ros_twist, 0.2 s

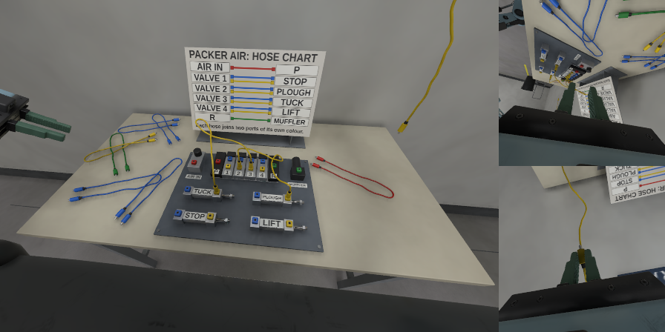R 595 -391 662, 76 3 -64, -4 100 0, 13. L 469 516 253, 25 -70 -67, 94 34 0, 25. Base. Head 5 50. Camera 175 7 522, 64 6 -76, 9 -100 0

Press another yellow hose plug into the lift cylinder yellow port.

right_twist: {linear: {x: 0.000, y: 0.000, z: -0.006}, angular: {x: 0.00, y: 0.00, z: 0.00}}
right_gripper: {position: 0.000}
left_twist: {linear: {x: 0.000, y: 0.000, z: 0.000}, angular: {x: 0.00, y: 0.00, z: 0.00}}
left_gripper: {position: 0.025}
cmd_vel: {linear: {x: 0.000, y: 0.000}, angular: {z: 0.00}}
head: {pan: 0.00, tilt: 0.00}
